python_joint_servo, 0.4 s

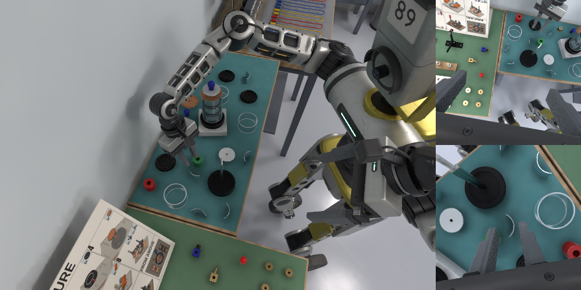R joints 108 22 -123 69 -45 74 -95, 510 -107 139, -19 24 -95, 79 61 0, 29. L joints 147 65 -85 128 -56 88 -139, 291 170 426, 50 -32 -80, -54 -84 0, 110. Torso joints 443. Base. Camera 511 325 867, -11 -53 -84, -98 21 -1
right.servo_j([1.884, 0.381, -2.146, 1.211, -0.791, 1.288, -1.649])
right.gripper.move(0.029)
left.servo_j([2.570, 1.136, -1.479, 2.237, -0.981, 1.530, -2.432])
left.gripper.move(0.110)
torso.move(0.443)
base.move(0.000, 0.000, 0.000)

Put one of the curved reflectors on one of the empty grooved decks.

right.servo_j([1.739, 0.374, -2.170, 1.168, -0.804, 1.152, -1.638])
left.servo_j([2.570, 1.137, -1.479, 2.238, -0.981, 1.529, -2.431])
